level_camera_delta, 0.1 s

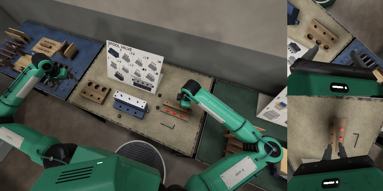R 185 795 280, 0 100 0, -18 0 -98, 24. L -531 710 408, 0 100 0, -100 0 -6, 110. Base. Camera 942, -6 92 39, 100 7 0

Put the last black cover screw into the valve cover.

R540524492500474499500 L500500500 B500500500
